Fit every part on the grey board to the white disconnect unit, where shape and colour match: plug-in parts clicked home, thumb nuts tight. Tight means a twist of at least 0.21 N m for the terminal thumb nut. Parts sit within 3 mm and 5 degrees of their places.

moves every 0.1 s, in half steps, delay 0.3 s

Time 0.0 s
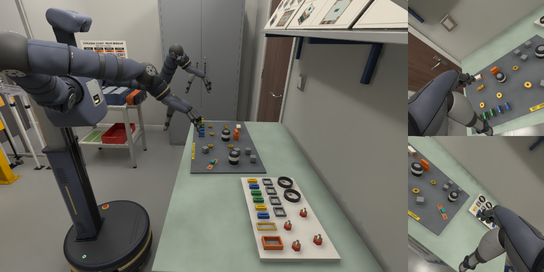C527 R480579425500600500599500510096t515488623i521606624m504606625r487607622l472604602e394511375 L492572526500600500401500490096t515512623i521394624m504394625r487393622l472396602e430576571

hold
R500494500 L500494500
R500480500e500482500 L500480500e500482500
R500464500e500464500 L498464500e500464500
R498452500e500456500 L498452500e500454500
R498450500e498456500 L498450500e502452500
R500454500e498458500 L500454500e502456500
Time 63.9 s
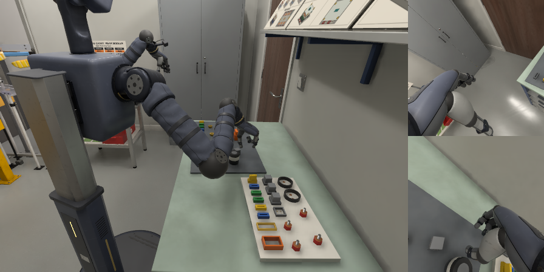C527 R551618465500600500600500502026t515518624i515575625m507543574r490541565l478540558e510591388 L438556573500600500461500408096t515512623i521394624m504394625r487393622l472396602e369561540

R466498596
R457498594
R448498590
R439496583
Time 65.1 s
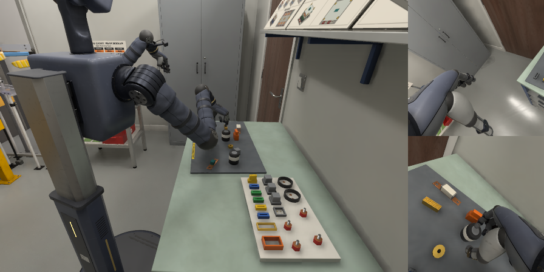C527 R522617520500600500600500503026t515518624i515575625m507543574r490541566l478539560e501601445 L438556573500600500461500408096t515512623i521394624m504394625r487393622l472396602e369561540

R421518546
R445530533
R469536518500500500500
R485524507
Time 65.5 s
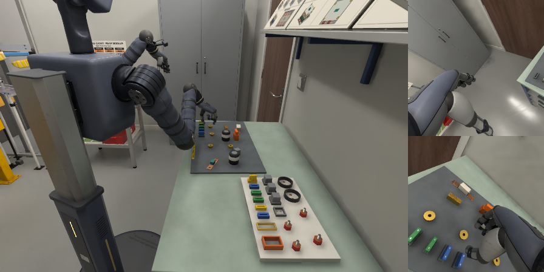C527 R505618530500600500600500503026t515518624i515575625m507543574r490541566l478539560e478608457 L438556573500600500461500408096t515512623i521394624m504394625r487393622l472396602e369561540

R496508501
hold
hold
R500514498
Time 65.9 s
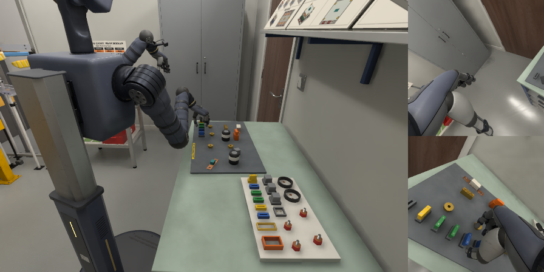C527 R497624535500600500600500503026t515518624i515575625m507543574r490541566l478539560e472608460 L438556573500600500461500408096t515512623i521394624m504394625r487393622l472396602e369561540

R500526498500502500500
R500530498
R500526500
R500516500
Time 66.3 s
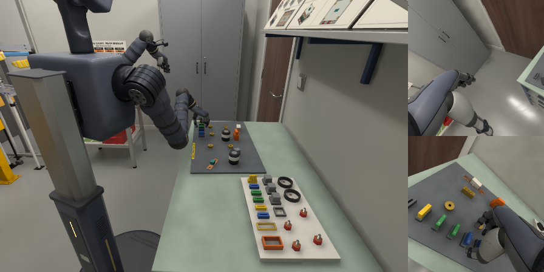C527 R497627534500600500600500502026t515518624i515575625m507543574r490541566l478539560e471609459 L438556573500600500461500408096t515512623i521394624m504394625r487393622l472396602e369561540

hold
hold
hold
Rt500504500i500496500
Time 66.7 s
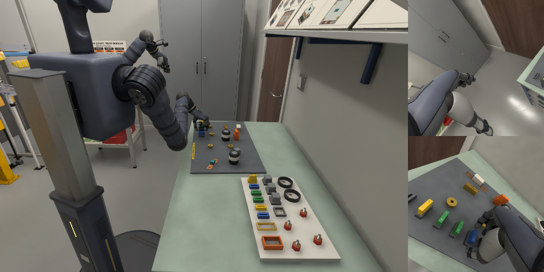C527 R497631534500600500600500502026t515518624i515575625m507543574r490541566l478539560e470610457 L438556573500600500461500408096t515512623i521394624m504394625r487393622l472396602e369561540

hold
Ri500496500
Rt500503500i500496500
Rt500503500i500496500
Ri500496500
Rt500503500i500496500
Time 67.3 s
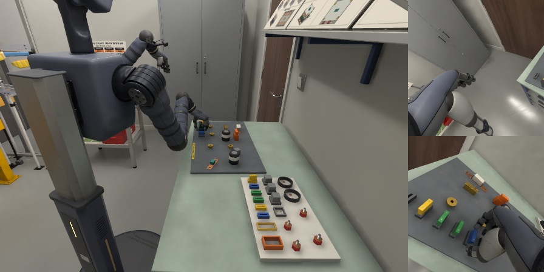C527 R497631534500600500600500502021t515521624i515572625m507543574r490541566l478539560e470610457 L438556573500600500461500408096t515512623i521394624m504394625r487393622l472396602e369561540

Ri500496500
Rt500503500i500496500
Rt500502500i500497499
Rt501509498i501491497m500500498r500500498l501500498
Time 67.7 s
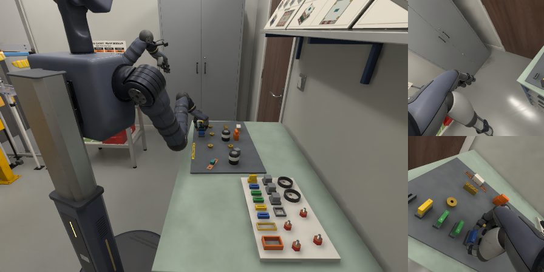C527 R497631534500600500600500502016t515524624i515567625m507543574r490541566l478539560e470610457 L438556573500600500461500408096t515512623i521394624m504394625r487393622l472396602e369561540

Rt501515496i502486495m500500497r500500497
Rt502517496i503485496m500500497l501500497
Rm500500497r500500497
Ri502485496m500500497r500500497l501500497
Rm500500497
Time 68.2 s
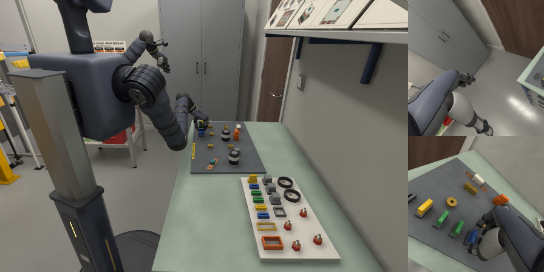C527 R497631534500600500600500502013t515526624i515565625m507544572r490541564l479539558e470610457 L438556573500600500461500408096t515512623i521394624m504394625r487393622l472396602e369561540

Rm500500497r500500497l500500498
Rm500500497l500500498
hold
Rt501516496m500500497r500501498l500501498
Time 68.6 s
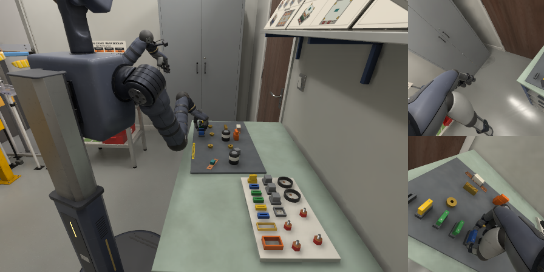C527 R497631534500600500600500502013t515526624i515565625m507544569r490540561l479539555e470610457 L438556573500600500461500408096t515512623i521394624m504394625r487393622l472396602e369561540

hold
hold
R500478500m499501498r499501498l500501499
R500458500
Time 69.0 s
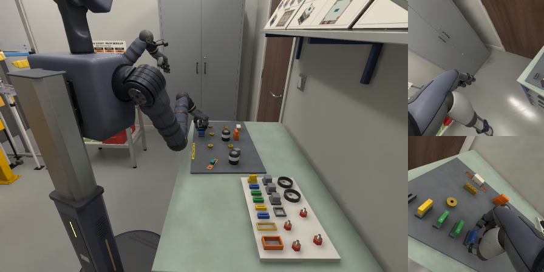C527 R497631534500600500600500502013t515526624i515565625m507544564r490541558l479540552e470610457 L438556573500600500461500408096t515512623i521394624m504394625r487393622l472396602e369561540

R500452500
R500460500
R500476500
hold
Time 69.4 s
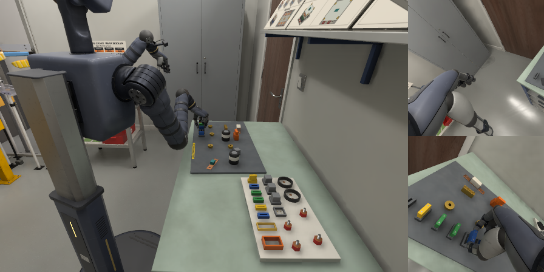C527 R497624534500600500600500502013t515526624i515565625m506545562r490542556l478541551e471609460 L438556573500600500461500408096t515512623i521394624m504394625r487393622l472396602e369561540

Rr500501499l500501500
hold
hold
hold
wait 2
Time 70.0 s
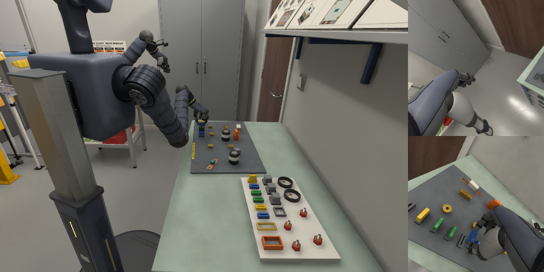C527 R497621534500600500600500502013t515526624i515565625m506545562r490543556l478542551e472608461 L438556573500600500461500408096t515512623i521394624m504394625r487393622l472396602e369561540

hold
R516484489
R536472475e507502493
R559476458e517508480
R577486444
R588494438
R588498440
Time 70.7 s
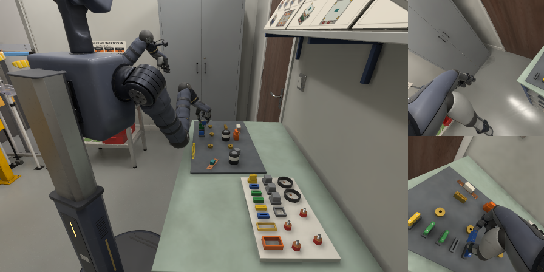C527 R502617531500600500600500502013t515526624i515565625m506545562r490543556l478542551e473608460 L438556573500600500461500408096t515512623i521394624m504394625r487393622l472396602e369561540

R586500438
R585500436
R580500431e542502443
R575500426e537500438
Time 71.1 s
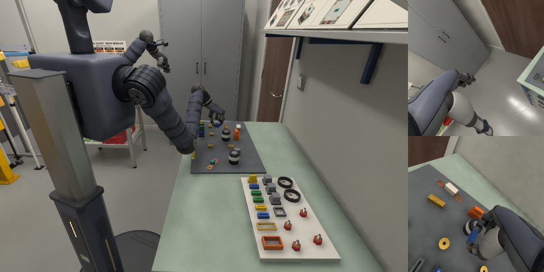C527 R521616517500600500600500502013t515526624i515565625m506545562r490543556l478542551e481610451 L438556573500600500461500408096t515512623i521394624m504394625r487393622l472396602e369561540

R568500419e528502433
R558500413e521504431
R549500407
R540500402
